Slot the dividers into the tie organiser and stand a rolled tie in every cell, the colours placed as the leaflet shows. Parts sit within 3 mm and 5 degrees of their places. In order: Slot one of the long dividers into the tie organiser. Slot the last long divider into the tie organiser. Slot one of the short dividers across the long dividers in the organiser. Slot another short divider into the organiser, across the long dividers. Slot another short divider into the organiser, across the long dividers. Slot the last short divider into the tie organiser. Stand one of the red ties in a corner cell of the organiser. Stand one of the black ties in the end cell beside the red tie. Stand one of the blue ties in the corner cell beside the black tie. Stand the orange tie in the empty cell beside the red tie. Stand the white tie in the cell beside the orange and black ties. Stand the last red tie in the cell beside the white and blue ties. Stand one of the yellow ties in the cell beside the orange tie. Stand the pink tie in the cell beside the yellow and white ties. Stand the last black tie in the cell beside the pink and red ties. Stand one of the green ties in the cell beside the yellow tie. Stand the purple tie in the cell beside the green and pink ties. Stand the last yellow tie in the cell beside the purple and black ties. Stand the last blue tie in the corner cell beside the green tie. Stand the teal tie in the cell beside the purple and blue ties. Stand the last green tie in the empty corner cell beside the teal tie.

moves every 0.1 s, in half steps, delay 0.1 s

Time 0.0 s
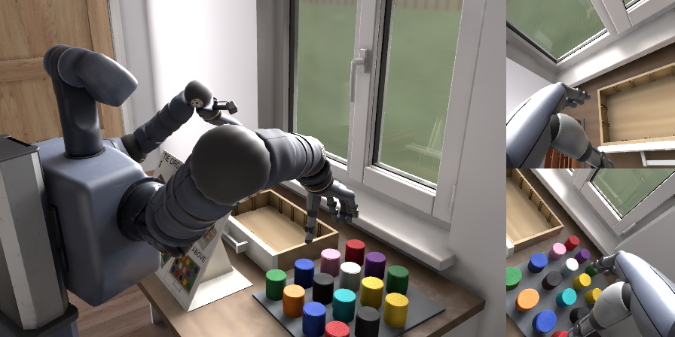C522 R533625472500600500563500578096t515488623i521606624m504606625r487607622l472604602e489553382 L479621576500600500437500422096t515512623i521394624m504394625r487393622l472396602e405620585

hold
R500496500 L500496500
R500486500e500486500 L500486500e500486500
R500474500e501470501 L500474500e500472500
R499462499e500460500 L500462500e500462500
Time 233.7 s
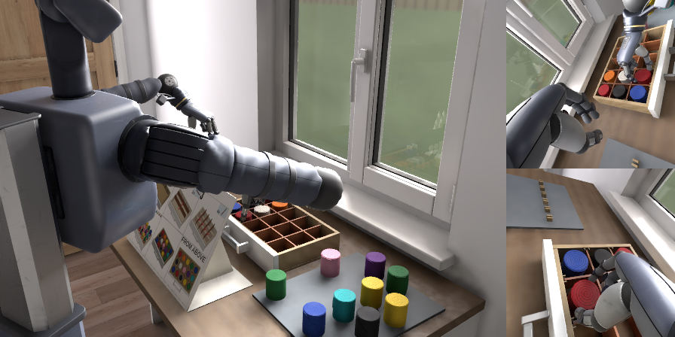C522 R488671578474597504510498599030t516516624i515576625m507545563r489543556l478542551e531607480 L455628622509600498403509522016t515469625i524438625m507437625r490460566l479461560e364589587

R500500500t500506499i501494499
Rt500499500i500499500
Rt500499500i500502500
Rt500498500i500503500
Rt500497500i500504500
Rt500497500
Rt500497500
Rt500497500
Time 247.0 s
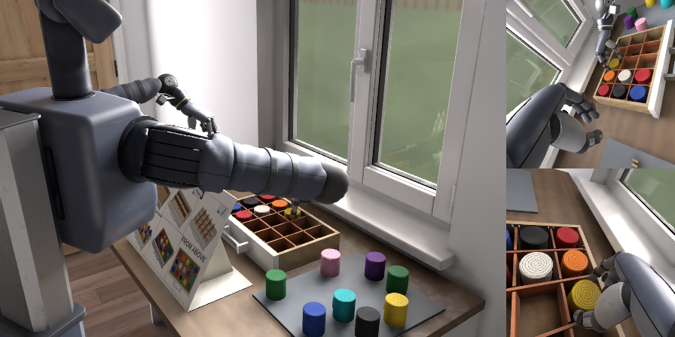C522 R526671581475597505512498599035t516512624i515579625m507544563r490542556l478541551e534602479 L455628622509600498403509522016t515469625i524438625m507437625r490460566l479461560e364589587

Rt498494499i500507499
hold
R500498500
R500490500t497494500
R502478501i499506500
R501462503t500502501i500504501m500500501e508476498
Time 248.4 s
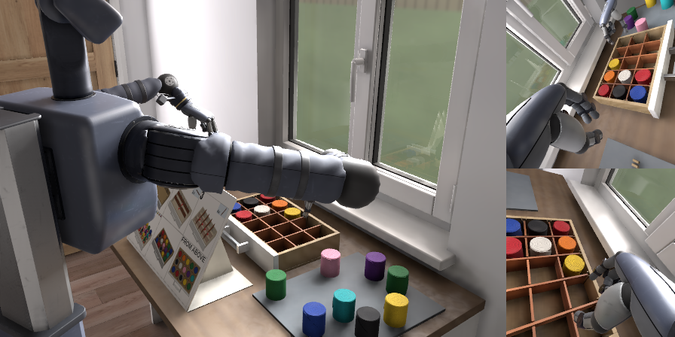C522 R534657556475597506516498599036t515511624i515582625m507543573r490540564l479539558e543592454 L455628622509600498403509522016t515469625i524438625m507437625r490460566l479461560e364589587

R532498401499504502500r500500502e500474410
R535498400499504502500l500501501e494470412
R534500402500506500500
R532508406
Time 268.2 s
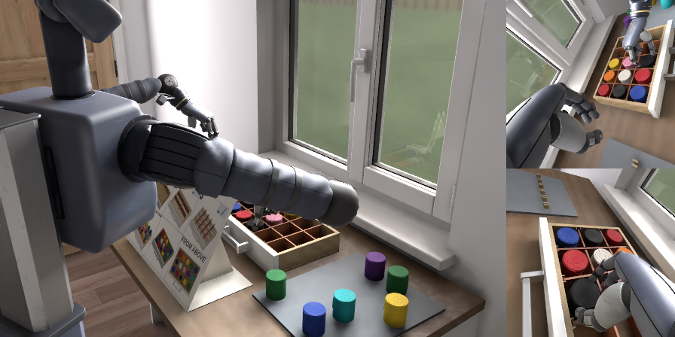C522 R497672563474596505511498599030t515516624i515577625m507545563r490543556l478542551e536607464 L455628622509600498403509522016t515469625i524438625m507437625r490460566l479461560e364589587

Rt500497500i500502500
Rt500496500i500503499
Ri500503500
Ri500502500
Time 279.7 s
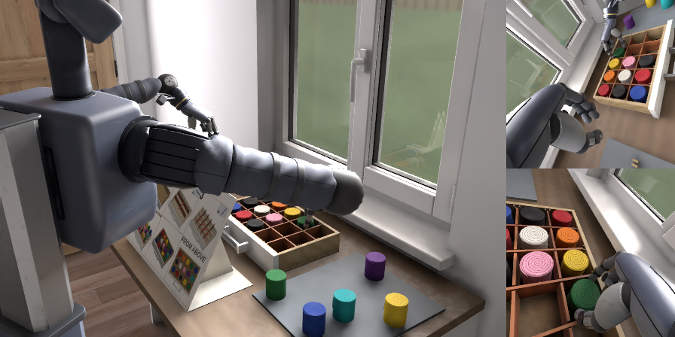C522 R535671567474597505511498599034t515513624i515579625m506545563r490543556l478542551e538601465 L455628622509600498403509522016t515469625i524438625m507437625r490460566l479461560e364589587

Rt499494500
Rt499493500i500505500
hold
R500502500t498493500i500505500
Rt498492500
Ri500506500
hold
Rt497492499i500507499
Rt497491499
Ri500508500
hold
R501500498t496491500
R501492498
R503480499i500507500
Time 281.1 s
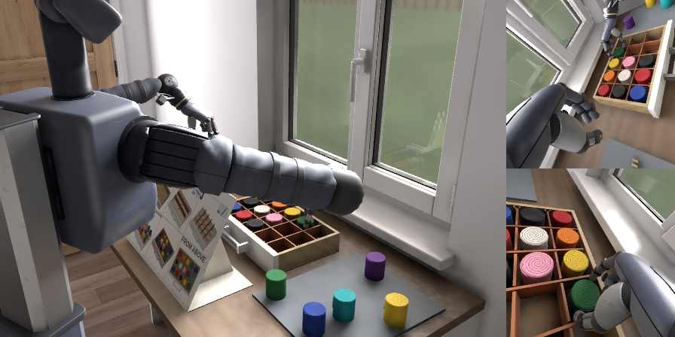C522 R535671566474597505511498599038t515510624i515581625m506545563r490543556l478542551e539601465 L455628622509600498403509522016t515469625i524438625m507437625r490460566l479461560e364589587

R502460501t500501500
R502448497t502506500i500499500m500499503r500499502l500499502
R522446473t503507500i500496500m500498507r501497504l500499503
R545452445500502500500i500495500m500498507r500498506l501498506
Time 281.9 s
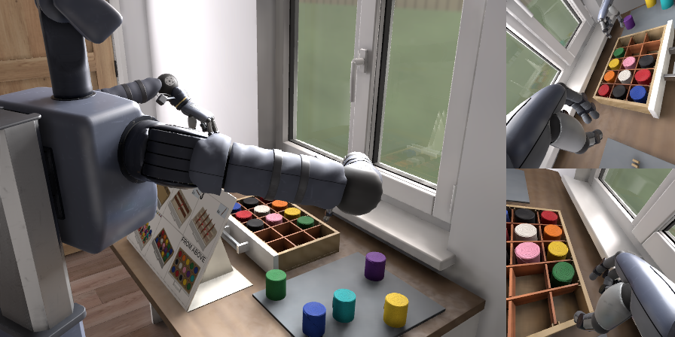C522 R549657550475597506514498599037t515511624i515582625m506543573r490540562l478540556e543593449 L455628622509600498403509522016t515469625i524438625m507437625r490460566l479461560e364589587

R561500420499506502500r500500502
R561502420500506500500r500500502l500500502
R562502418500506500500m500500501r500500502
R564500419
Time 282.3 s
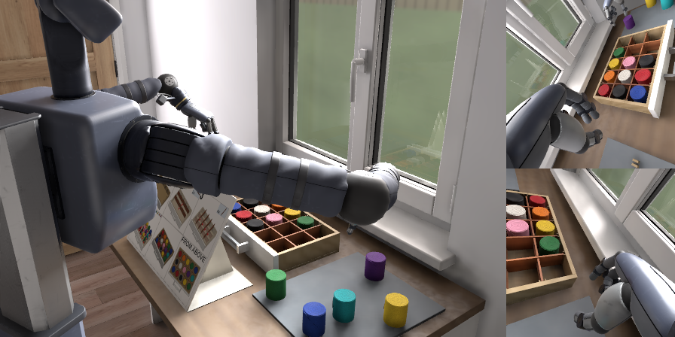C522 R562657532475597507519498598036t515511624i515582625m506543574r490540565l478540558e542590436 L455628622509600498403509522016t515469625i524438625m507437625r490460566l479461560e364589587

R563506421500504500500r500500501l501499501
R558518429
R533534457
R510544487
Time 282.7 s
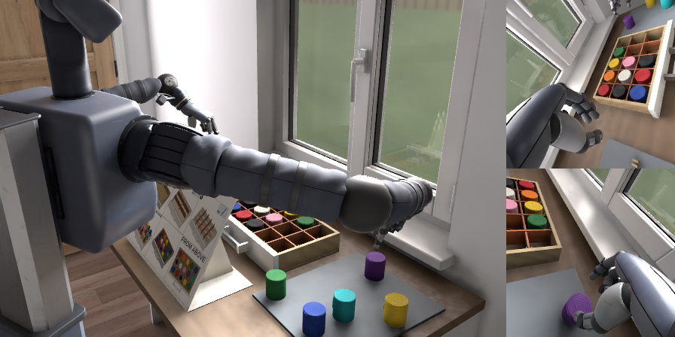C522 R575660516475597508522498598036t515511624i515582625m506543574r490540566l479539560e541589427 L455628622509600498403509522016t515469625i524438625m507437625r490460566l479461560e364589587

R499532502e501506510
R499510502498502499500
hold
R498498499500500500500
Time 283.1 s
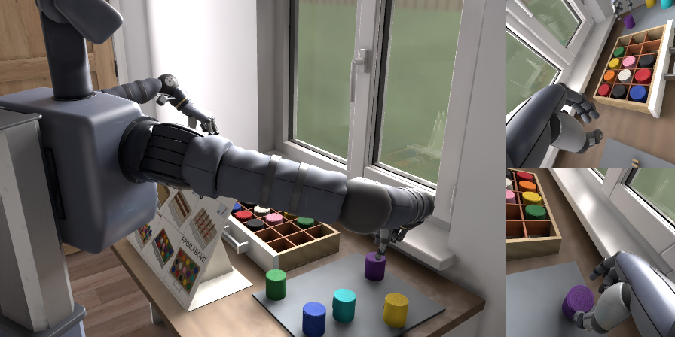C522 R576665515475597507522498597036t515511624i515582625m506543574r490540566l479539560e541591428 L455629623509600498403509522016t515469625i524438625m507437625r490460566l479461560e364589587

hold
hold
hold
hold
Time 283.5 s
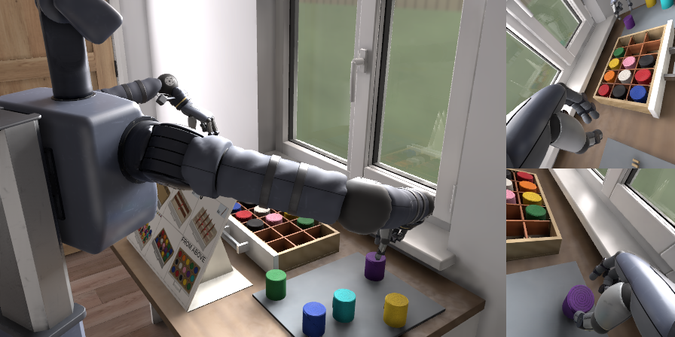C522 R575665515475597507522498598036t515511624i515582625m506543574r490540566l479539560e541591428 L455628622509600498403509522016t515469625i524438625m507437625r490460566l479461560e364589587

R500508500t500497500i500503500
R500516500
R498522499
R500524500
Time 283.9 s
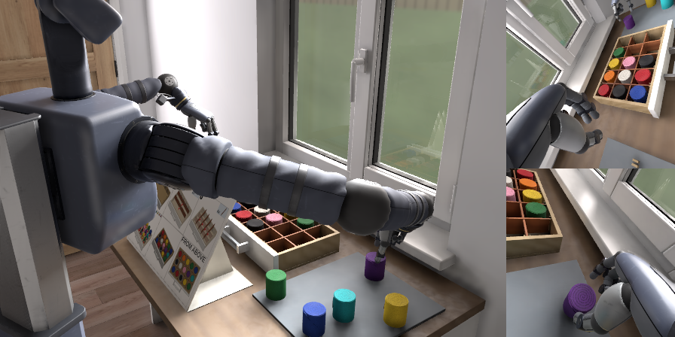C522 R575668515475597507522498598040t515509624i515585625m506543574r490540566l479539560e541591429 L455628622509600498403509522016t515469625i524438625m507437625r490460566l479461560e364589587

R500522500
R498516499
hold
hold
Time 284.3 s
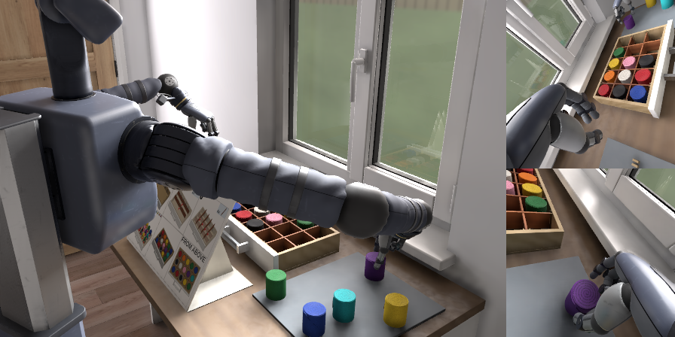C522 R575672515475597507522498598041t515509624i515585625m506543574r490540566l479539560e541594430 L455628622509600498403509522016t515469625i524438625m507437625r490460566l479461560e364589587

hold
Rt500506500i500494500
R500500500
Rt500506500i500494500
Rt500504500i500495500
Ri500495500
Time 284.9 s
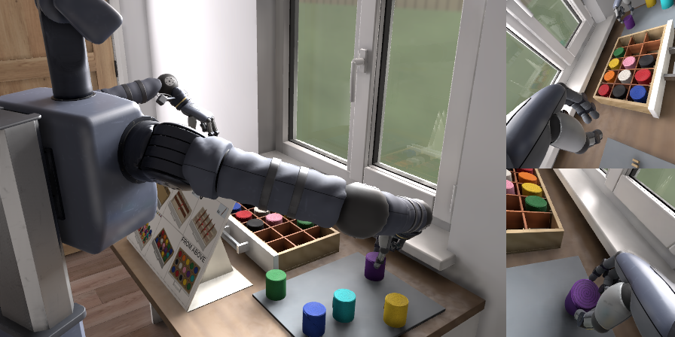C522 R575672515475597507522498598032t515514624i515579625m506543574r490540566l479539560e541594430 L455628622509600498403509522016t515469625i524438625m507437625r490460566l479461560e364589587

Rt500500501i500499500
Rt500504500i500496500m500500499r500500499l500500499
Rt501509499i501492499m500500497r500500497l500500497
Rt501511499i501489499l501500497
Rm500500497r500500497
Rt501512498i501488498m500500497r500500497l501501497
Rm500500497
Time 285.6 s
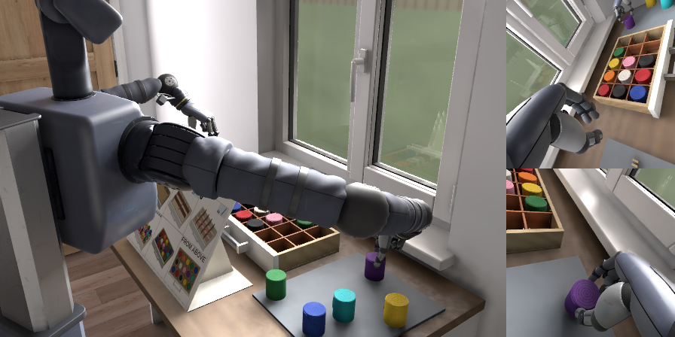C522 R575672515475597507522498598029t515516624i515576625m506543571r490540563l479539557e541594430 L455628622509600498403509522016t515469625i524438625m507437625r490460566l479461560e364589587

Rm500500497r500500497l500500498
Rm500500497r500501497l500500498
hold
R500490500m500500497r500501498l500501498
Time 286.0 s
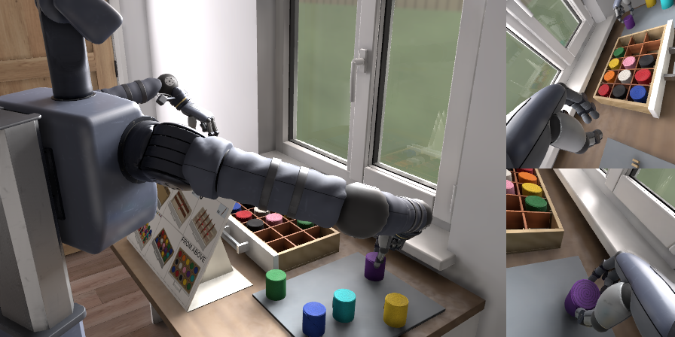C522 R575672515475597507522498598029t515516624i515576625m506543567r490540559l479540553e541594430 L455628622509600498403509522016t515469625i524438625m507437625r490460566l479461560e364589587

R500472500
R501446498
R499424497m500501498r500501499l500501499
R488422505
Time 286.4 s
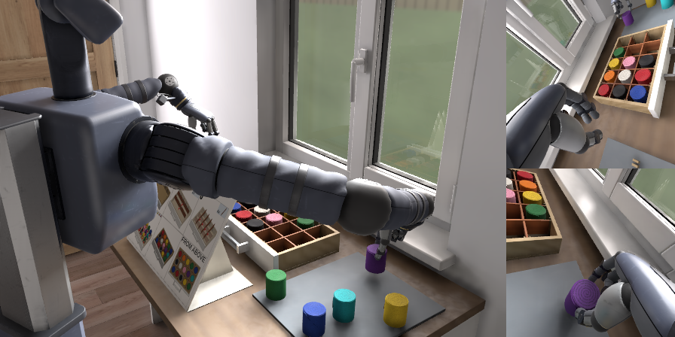C522 R575664515475597507522498598029t515516624i515576625m506543564r490541558l479541552e541591428 L455628622509600498403509522016t515469625i524438625m507437625r490460566l479461560e364589587

R469430522
R451452539m500501499r499501499
R437480547
R430496552
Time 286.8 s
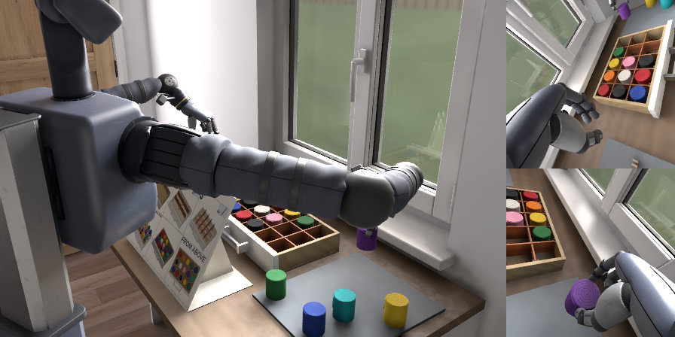C522 R567651521475597507522498598030t515516624i515576625m506545562r490542556l478541551e541586425 L455628622509600498403509522016t515469625i524438625m507437625r490460566l479461560e364589587

R429500557e505500524
R428500558
R430498559
R429498557500502500500
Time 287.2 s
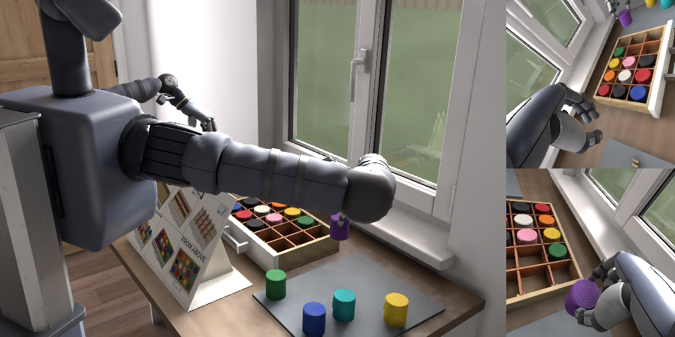C522 R552651533475597507522498598030t515516624i515576625m506545562r490542556l478541551e542586430 L455628622509600498403509522016t515469625i524438625m507437625r490460566l479461560e364589587

R430498555
R430500552
R430498552e504508546
R430498552e504508550
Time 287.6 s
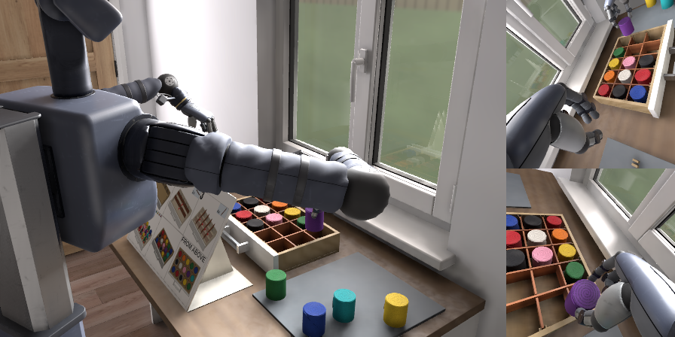C522 R536651545475597507523498597030t515516624i515576625m506545562r490542556l478541551e543589438 L455628622509600498403509522016t515469625i524438625m507437625r490460566l479461560e364589587

R431498553
R441506547
R456512537
R475528520
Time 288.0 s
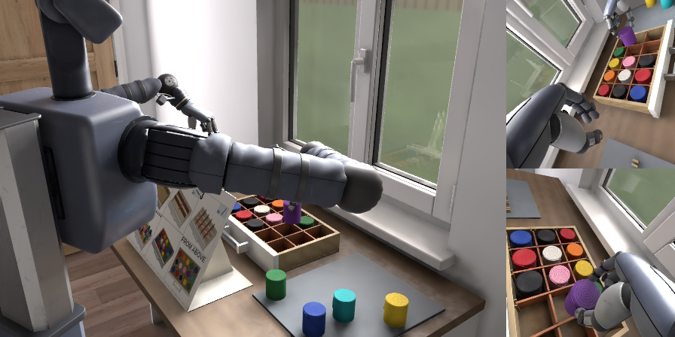C522 R523651556475597507523498597030t515516624i515576625m506545562r490542556l478541551e543592449 L455628622509600498403509522016t515469625i524438625m507437625r490460566l479461560e364589587

R492542507
R500552500
R501554498
R499548497
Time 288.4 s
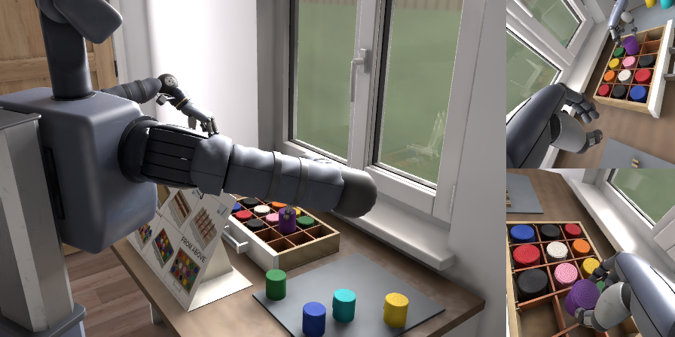C522 R520661558475597507523499597030t515516624i515576625m506545562r490542556l478541551e542597453 L455628622509600498403509522016t515469625i524438625m507437625r490460566l479461560e364589587

R499536497
R500522500
R500510500500502500500t499512499r500501499
hold
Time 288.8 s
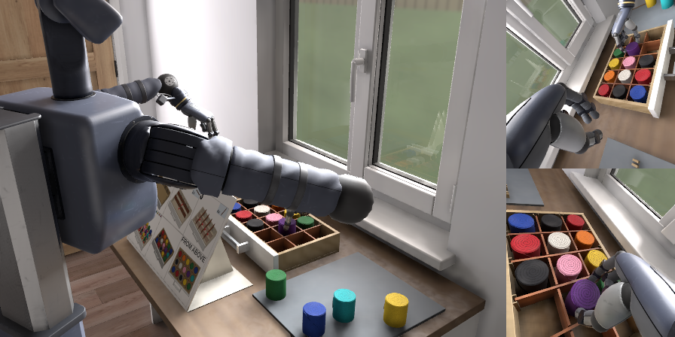C522 R520668558475597507523498597030t515516624i515576625m506545562r490542556l478541551e541600454 L455628622509600498403509522016t515469625i524438625m507437625r490460566l479461560e364589587

hold
hold
Rt502513498
R498502499
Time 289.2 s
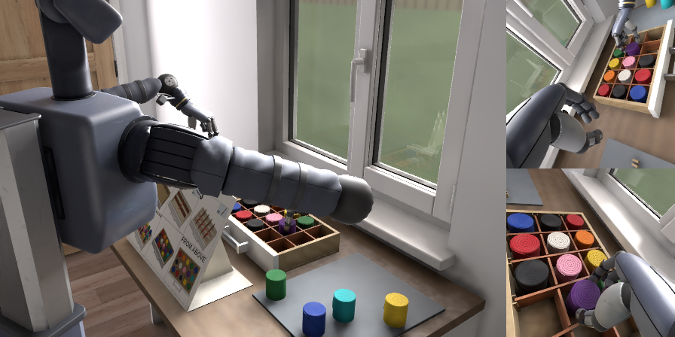C522 R520668558475597508524498597030t513516624i515576625m506545562r490543556l478541551e540600454 L455628622509600498403509522016t515469625i524438625m507437625r490460566l479461560e364589587

R499508497
R499512497
R499514497e500498504
R500514500
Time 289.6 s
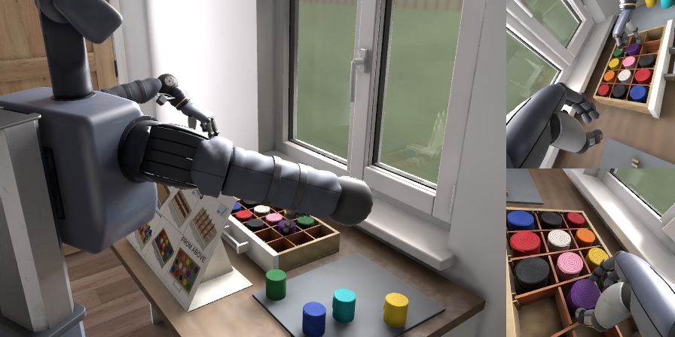C522 R520670557475597508524498597030t514516624i515576625m506545562r490543556l478541551e540601454 L455628622509600498403509522016t515469625i524438625m507437625r490460566l479461560e364589587

R502508501
R500506500
hold
hold
Rt501509499i501491499
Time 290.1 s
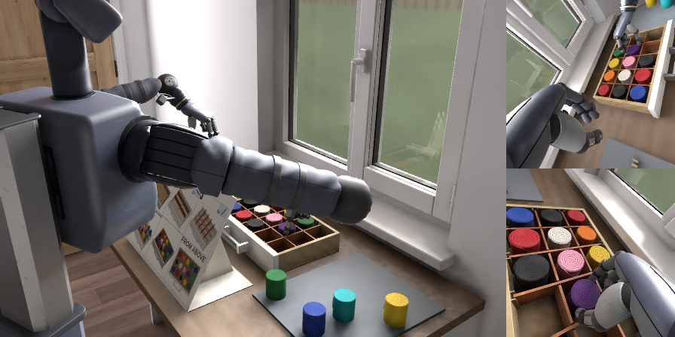C522 R520672558475597508524498597030t515516624i515576625m506545562r490543556l478541551e540601455 L455628622509600498403509522016t515469625i524438625m507437625r490460566l479461560e364589587

Rt500503500i500497500
Rt500499500i500501500
Rt500498500i500502500
Rt500497500i500503500
Rt500496500i500503500
hold
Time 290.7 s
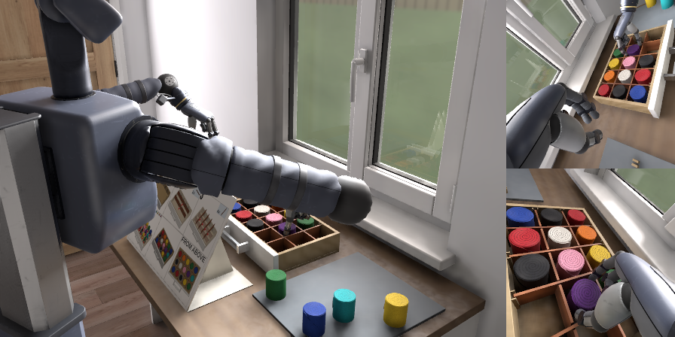C522 R520672558475597508524498597034t515513624i515580625m506545562r490543556l478541551e540601455 L455628622509600498403509522016t515469625i524438625m507437625r490460566l479461560e364589587

Rt500496500
hold
Rt499496500
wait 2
R501488498
R501476498
R500464500
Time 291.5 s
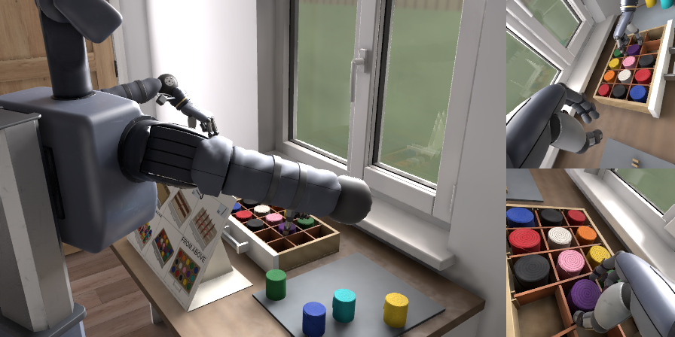C522 R520671558475597507524499597038t515510624i515581625m506545562r490543556l478541551e540601455 L455628622509600498403509522016t515469625i524438625m507437625r490460566l479461560e364589587

R502454497t500501500i500501500m500499505r500498504l500500503
R515448474t500502500m500498507r500499504l500499503
R532450447500498500500t501502500m500499508r500498507l501498506
R546468430500494500500m500500506r500500504l500499503
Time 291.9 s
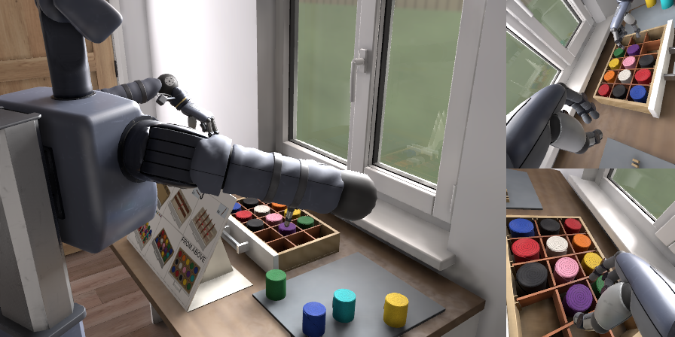C522 R522662555476597508524498597038t514510624i515582625m506544567r490542559l478541553e542596451 L455629623509600498403509522016t515469625i524438625m507437625r490460566l479461560e364589587

R553488422500490500500m500500505r500501503l500500503
R554498420499490502500r500500502l500500502
R554500420499490502500r500500502
R555500423500488500500
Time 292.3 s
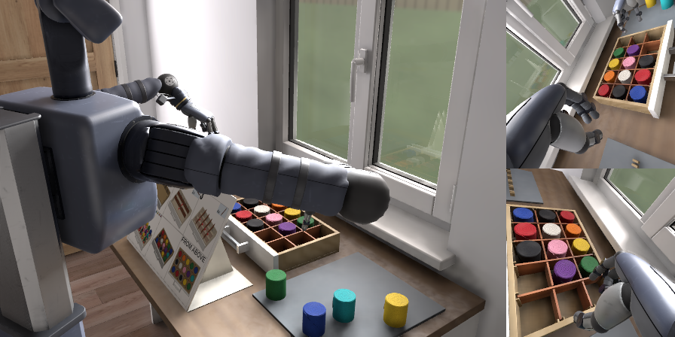C522 R533658538475597506518498598037t515511624i515582625m506543574r490542564l478540558e542590435 L455628622509600498403509522016t515469625i524438625m507437625r490460566l479461560e364589587

R553500422500488500500r500499501l500500501
R554500420500488500500r500499501
R554500420500488500500
R554500420500488500500l501499501
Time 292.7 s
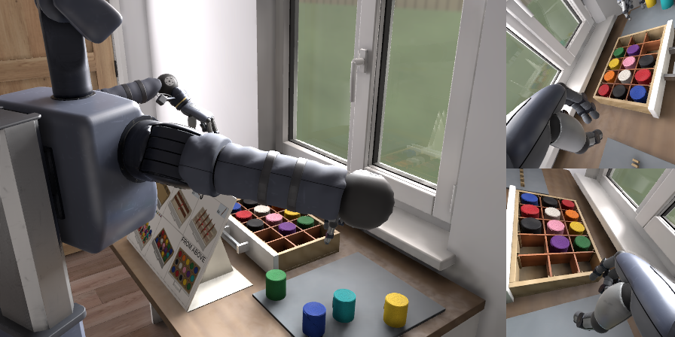C522 R545658521475597504510498600037t515511624i515582625m506543574r490541565l478540559e540585422 L455628622509600498403509522016t515469625i524438625m507437625r490460566l479461560e364589587

R552500419500488500500
R551500421499490502500
R551502421499490502500
R553502422500488500500
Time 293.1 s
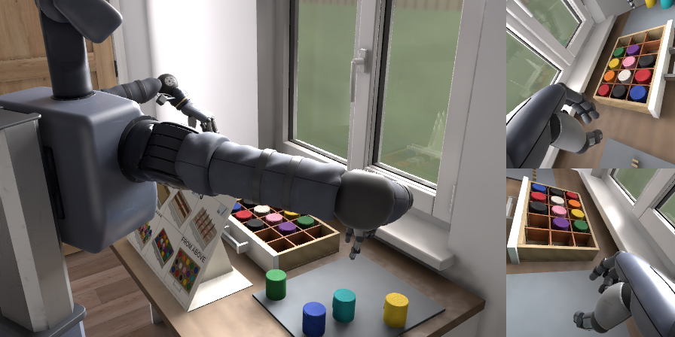C522 R556658503474597502501498600037t515511624i515582625m506543574r490540566l479539560e537581414 L455628622509600498403509522016t515469625i524438625m507437625r490460566l479461560e364589587

R550502423500488500500
R550502423498488499500
R550502423498490499500
R547506423500492500500
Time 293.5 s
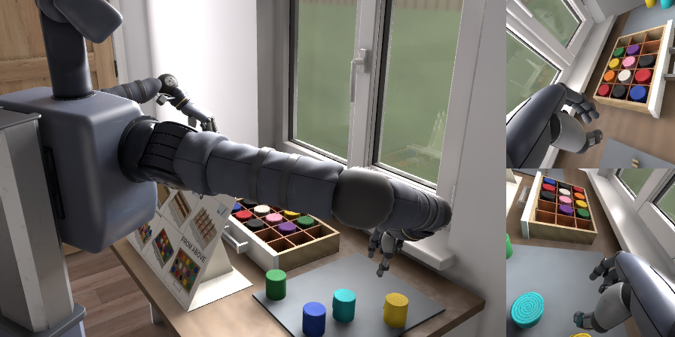C522 R568658485474597500493498600037t515511624i515582625m506543574r490540566l479539560e536578411 L455628622509600498403509522016t515469625i524438625m507437625r490460566l479461560e364589587

R542518429500494500500
R526532457
R510540487
R502528501
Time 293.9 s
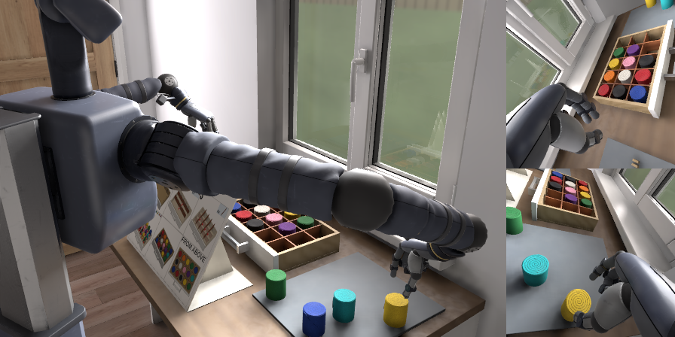C522 R577662471474597499488498599037t515511624i515582625m506543574r490540566l479539560e536580412 L455628622509600498403509522016t515469625i524438625m507437625r490460566l479461560e364589587

hold
hold
hold
hold
